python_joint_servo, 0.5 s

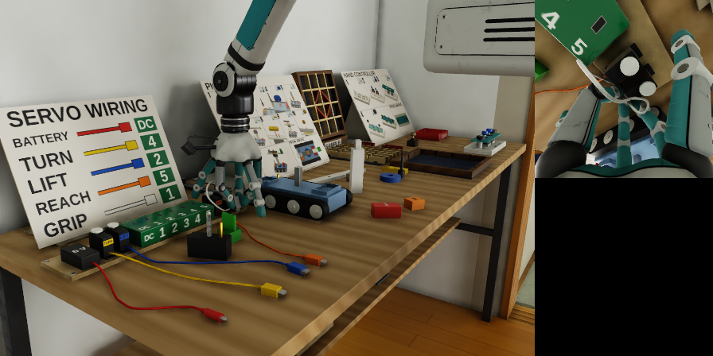R joints -8 70 74 0 36 88, 669 87 32, 0 0 -100, 18 -98 0, 13, tips 0 -16 147, 95 -31 142, 7 12 146, -8 12 147, -95 -31 142. Torso joints 799. Base. Camera -129 661 342, 75 -61 -26, -64 -77 0
arm.servo_j([-0.142, 1.224, 1.289, -0.004, 0.631, 1.531])
arm.gripper.move(0.013)
arm.move_thumb(0.000, -0.016, 0.147)
arm.move_index(0.095, -0.031, 0.142)
arm.move_middle(0.007, 0.012, 0.146)
arm.move_ring(-0.008, 0.012, 0.147)
arm.move_little(-0.095, -0.031, 0.142)
torso.move(0.799)
base.move(0.000, 0.000, 0.000)

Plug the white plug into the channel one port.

arm.servo_j([-0.140, 1.190, 1.331, -0.006, 0.622, 1.531])
arm.gripper.move(0.000)
arm.move_thumb(0.000, -0.009, 0.144)
arm.move_index(0.094, -0.031, 0.142)
arm.move_middle(0.006, 0.008, 0.144)
arm.move_ring(-0.005, 0.007, 0.144)
arm.move_little(-0.094, -0.030, 0.143)
